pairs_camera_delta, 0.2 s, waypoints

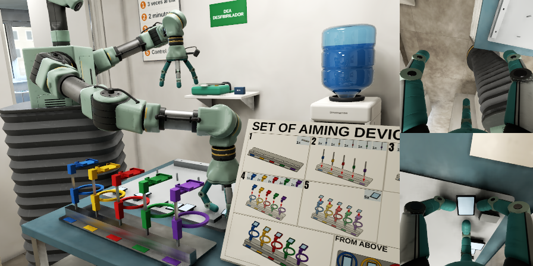R 69 207 909, 6 97 22, -81 17 -56, 42, tips 0 -29 132, 25 15 133, -25 14 133. L -85 -202 1425, 6 98 21, 6 21 -98, 142, tips 0 82 147, 71 -41 147, -71 -41 147. Base. Camera 407, -6 -98 -21

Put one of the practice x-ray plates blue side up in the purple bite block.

R: position x=+0 y=+0 z=+0 grip=-10 thumb thumb_x=+0 thumb_y=+6 thumb_z=+1 index index_x=-4 index_y=-3 index_z=+0 middle middle_x=+4 middle_y=-2 middle_z=+0 | L: position x=+0 y=+0 z=+0 | base forward=+0 left=+0 turn_left=+0.0
